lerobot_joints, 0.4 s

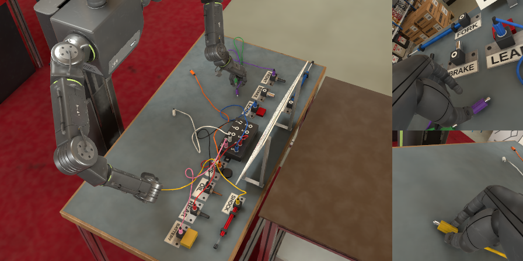R joints 68 54 -122 85 128 -55 -101, 308 -275 13, -28 -11 -95, -38 92 1, 2, tips 13 29 105, 13 49 107, 6 37 56, -8 34 50, -18 33 46. L joints 64 66 -114 112 12 -59 114, 423 338 52, 0 0 -100, -89 -47 0, 13, tips 13 -22 105, 13 -57 105, 5 -37 62, -9 -34 55, -17 -33 50. Torso joints 793. Base. Camera 900 -897 1381, -31 55 -78, 89 46 -3
{"right_j1.pos": 67.6, "right_j2.pos": 53.5, "right_j3.pos": -122.0, "right_j4.pos": 85.1, "right_j5.pos": 127.8, "right_j6.pos": -55.2, "right_j7.pos": -101.4, "right_grip.pos": 2, "right_thumb_x.pos": 12.5, "right_thumb_y.pos": 28.7, "right_thumb_z.pos": 104.6, "right_index_x.pos": 13.5, "right_index_y.pos": 49.5, "right_index_z.pos": 106.7, "right_middle_x.pos": 5.5, "right_middle_y.pos": 36.7, "right_middle_z.pos": 56.3, "right_ring_x.pos": -8.4, "right_ring_y.pos": 34.2, "right_ring_z.pos": 50.2, "right_little_x.pos": -18.1, "right_little_y.pos": 33.5, "right_little_z.pos": 45.8, "left_j1.pos": 64.3, "left_j2.pos": 66.0, "left_j3.pos": -114.5, "left_j4.pos": 111.5, "left_j5.pos": 12.1, "left_j6.pos": -59.4, "left_j7.pos": 113.5, "left_grip.pos": 16, "left_thumb_x.pos": 13.1, "left_thumb_y.pos": -21.5, "left_thumb_z.pos": 104.6, "left_index_x.pos": 12.9, "left_index_y.pos": -56.6, "left_index_z.pos": 105.3, "left_middle_x.pos": 4.8, "left_middle_y.pos": -36.7, "left_middle_z.pos": 62.4, "left_ring_x.pos": -8.7, "left_ring_y.pos": -34.0, "left_ring_z.pos": 55.5, "left_little_x.pos": -17.4, "left_little_y.pos": -32.7, "left_little_z.pos": 49.6, "t1.pos": 793.1, "forward.pos": 0.0, "left.pos": 0.0, "turn_left.pos": 0.0}

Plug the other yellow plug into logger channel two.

{"right_j1.pos": 66.2, "right_j2.pos": 45.1, "right_j3.pos": -122.5, "right_j4.pos": 74.0, "right_j5.pos": 131.5, "right_j6.pos": -67.0, "right_j7.pos": -95.9, "right_grip.pos": 0, "right_thumb_x.pos": 13.6, "right_thumb_y.pos": 36.5, "right_thumb_z.pos": 102.2, "right_index_x.pos": 14.9, "right_index_y.pos": 39.3, "right_index_z.pos": 103.7, "right_middle_x.pos": 5.5, "right_middle_y.pos": 36.6, "right_middle_z.pos": 56.2, "right_ring_x.pos": -8.9, "right_ring_y.pos": 34.8, "right_ring_z.pos": 49.4, "right_little_x.pos": -17.9, "right_little_y.pos": 34.0, "right_little_z.pos": 45.6, "left_j1.pos": 64.3, "left_j2.pos": 66.0, "left_j3.pos": -114.5, "left_j4.pos": 111.6, "left_j5.pos": 12.0, "left_j6.pos": -59.4, "left_j7.pos": 113.5, "left_grip.pos": 16, "left_thumb_x.pos": 12.9, "left_thumb_y.pos": -21.3, "left_thumb_z.pos": 104.2, "left_index_x.pos": 12.2, "left_index_y.pos": -57.0, "left_index_z.pos": 105.3, "left_middle_x.pos": 4.7, "left_middle_y.pos": -36.8, "left_middle_z.pos": 61.8, "left_ring_x.pos": -8.8, "left_ring_y.pos": -34.5, "left_ring_z.pos": 55.1, "left_little_x.pos": -17.7, "left_little_y.pos": -33.1, "left_little_z.pos": 49.3, "t1.pos": 792.9, "forward.pos": -0.1, "left.pos": -0.1, "turn_left.pos": 0.0}
